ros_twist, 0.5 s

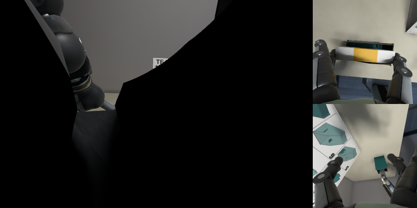R 502 31 180, 8 33 -94, -98 21 -1, 102, tips 0 -60 145, 23 103 129, 0 59 146, -23 102 129. L 453 344 142, 42 4 -91, 9 -100 0, 123, tips 0 73 146, 23 -87 141, 0 -68 147, -23 -78 145. Base. Camera 101 178 409, 86 -4 -52, -1 -100 6

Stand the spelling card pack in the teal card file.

right_twist: {linear: {x: 0.000, y: 0.000, z: 0.000}, angular: {x: 0.00, y: 0.00, z: 0.00}}
right_gripper: {position: 0.102}
right_thumb: {thumb_x: 0.000, thumb_y: 0.000, thumb_z: 0.000}
right_index: {index_x: 0.000, index_y: 0.000, index_z: 0.000}
right_middle: {middle_x: 0.000, middle_y: 0.000, middle_z: 0.000}
right_ring: {ring_x: 0.000, ring_y: 0.000, ring_z: 0.000}
left_twist: {linear: {x: 0.001, y: -0.001, z: -0.025}, angular: {x: 0.00, y: 0.00, z: 0.00}}
left_gripper: {position: 0.108}
left_thumb: {thumb_x: 0.000, thumb_y: 0.000, thumb_z: 0.000}
left_index: {index_x: 0.000, index_y: 0.000, index_z: 0.000}
left_middle: {middle_x: 0.000, middle_y: 0.002, middle_z: 0.000}
left_ring: {ring_x: 0.000, ring_y: 0.000, ring_z: 0.000}
cmd_vel: {linear: {x: 0.000, y: 0.000}, angular: {z: 0.000}}
